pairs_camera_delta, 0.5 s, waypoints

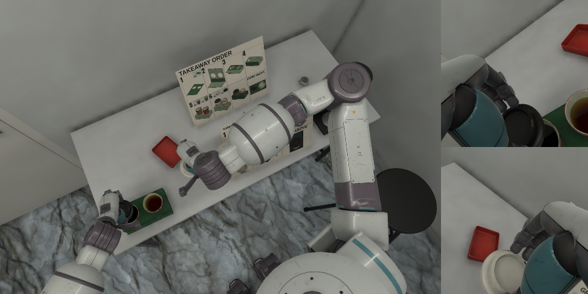R -103 60 998, 0 35 94, -54 -79 30, 63, tips 21 17 153, 30 100 155, 5 101 155. L -377 238 1064, -2 35 94, 42 85 -31, 63, tips 21 -17 153, 30 -99 154, 6 -102 155. Base. Camera 2030, 1 -35 -94

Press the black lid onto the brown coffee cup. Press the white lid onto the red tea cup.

R: position x=+0 y=+0 z=+0 rotation rx=+0.0 ry=-0.5 rz=+0.1 grip=-15 thumb thumb_x=+0 thumb_y=+10 thumb_z=-1 index index_x=-1 index_y=-4 index_z=-1 middle middle_x=+0 middle_y=-7 middle_z=-1 | L: position x=+8 y=+9 z=+22 grip=-15 thumb thumb_x=+0 thumb_y=-10 thumb_z=-1 index index_x=+0 index_y=+3 index_z=-1 middle middle_x=+0 middle_y=+6 middle_z=-1 | base forward=+0 left=+0 turn_left=+0.0
